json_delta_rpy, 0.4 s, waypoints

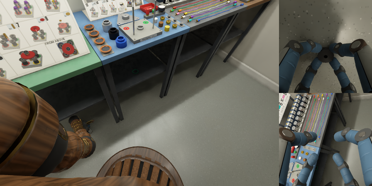R 744 -252 1279, 77 0 -64, -63 -19 -75, 60, tips 0 -40 179, 39 0 178, 0 40 179, -39 0 179. L 302 638 28, 0 0 -100, 2 -100 0, 31, tips 0 25 178, 25 0 178, 0 -25 178, -26 0 178. Base. Camera 103 23 1239, 54 18 -82, 31 -95 0

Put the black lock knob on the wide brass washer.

{"right": {"position": {"x": -0.8, "y": 0.7, "z": 0.6}, "rotation": {"roll": -0.1, "pitch": 0.0, "yaw": 0.0}, "grip": 0.31, "thumb": {"thumb_x": 0.0, "thumb_y": -0.1, "thumb_z": 0.0}, "index": {"index_x": 0.1, "index_y": 0.0, "index_z": -0.1}, "middle": {"middle_x": 0.0, "middle_y": 0.1, "middle_z": 0.0}, "ring": {"ring_x": -0.1, "ring_y": 0.0, "ring_z": -0.1}}, "left": {"position": {"x": -0.1, "y": -0.1, "z": -0.3}, "grip": 0.08, "thumb": {"thumb_x": 0.0, "thumb_y": -18.1, "thumb_z": -10.1}, "index": {"index_x": -26.9, "index_y": -1.6, "index_z": -16.0}, "middle": {"middle_x": 0.2, "middle_y": 25.4, "middle_z": -15.3}, "ring": {"ring_x": 26.3, "ring_y": 0.1, "ring_z": -15.2}}, "base": {"forward": -33.5, "left": -42.2, "turn_left": 2.2}}
